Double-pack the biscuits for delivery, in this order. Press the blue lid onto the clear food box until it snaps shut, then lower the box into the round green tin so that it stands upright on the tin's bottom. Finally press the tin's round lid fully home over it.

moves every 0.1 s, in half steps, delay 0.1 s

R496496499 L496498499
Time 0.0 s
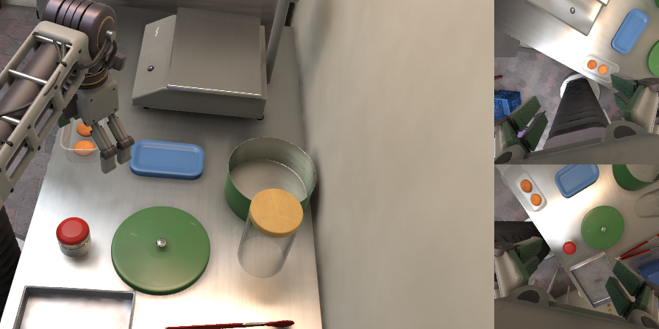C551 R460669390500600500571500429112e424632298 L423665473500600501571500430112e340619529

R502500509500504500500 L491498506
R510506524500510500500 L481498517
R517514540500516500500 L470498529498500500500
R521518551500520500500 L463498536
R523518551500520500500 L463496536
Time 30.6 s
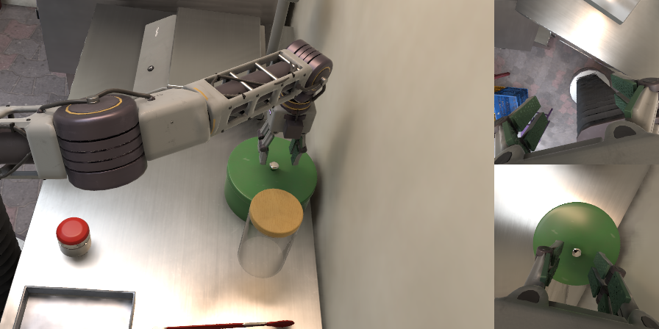C551 R546701426500600501600500509057e469631359 L396665499500600500571500430112e307626545

R496432501
R498452500
R496474499
R496490499
hold
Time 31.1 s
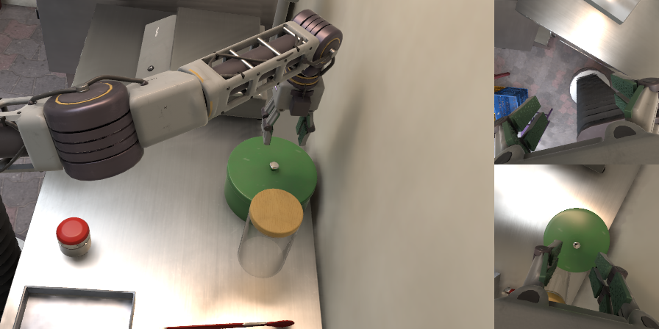C551 R545688426500600501600500509060e468627359 L396665499500600500571500430112e307626545

R496496499
hold
hold
hold
hold
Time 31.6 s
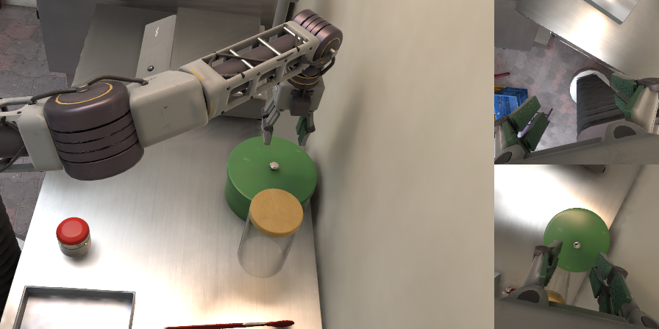C551 R545688426500600501600500509060e468627359 L396665499500600500571500430112e307626545

hold
hold
hold
hold
hold
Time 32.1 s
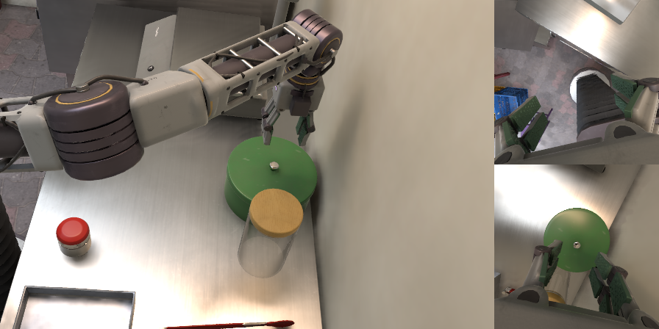C551 R545688426500600501600500509060e468627359 L396665499500600500571500430112e307626545

done
